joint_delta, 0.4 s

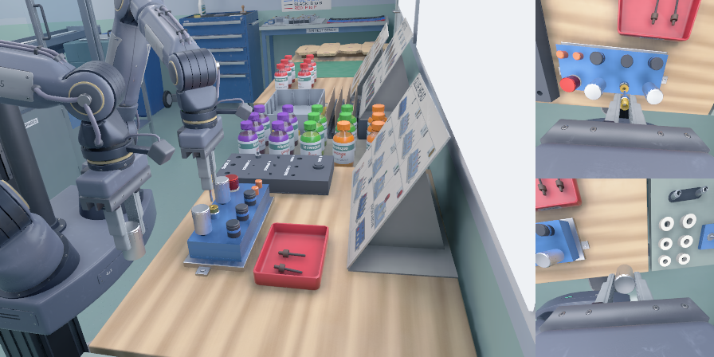R joints 27 3 37 109 -22 74 -160, 361 -232 122, 0 0 -100, -3 -100 0, 33. L joints -31 29 7 95 -20 71 48, 400 6 96, 0 0 -100, 1 -100 0, 15. Torso joints 456. Base. Camera 720 -724 475, -23 87 -44, 97 23 -7

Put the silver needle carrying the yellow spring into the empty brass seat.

R500500500500500500500467 L503501498508498489500496 B500500500
